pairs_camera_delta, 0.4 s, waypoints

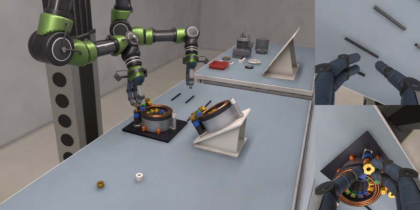R -84 -10 1197, 0 92 39, -48 -34 81, 11, tips 0 -15 144, 12 15 147, -12 12 146. L 163 -105 1488, 0 92 38, -3 38 -92, 26, tips 0 22 146, 12 -21 147, -12 -21 147. Base. Camera 1365, 0 -92 -38

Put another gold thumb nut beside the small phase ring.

R: position x=+3 y=+9 z=+4 rotation rx=+0.2 ry=+0.3 rz=+0.4 grip=-11 thumb thumb_x=+0 thumb_y=+9 thumb_z=-4 index index_x=+0 index_y=-11 index_z=-4 middle middle_x=+0 middle_y=-4 middle_z=-1 | L: position x=+0 y=+0 z=+0 grip=-1 thumb thumb_x=+0 thumb_y=+0 thumb_z=+0 index index_x=+0 index_y=+0 index_z=+0 middle middle_x=+0 middle_y=+0 middle_z=+1 | base forward=+0 left=+0 turn_left=+0.0
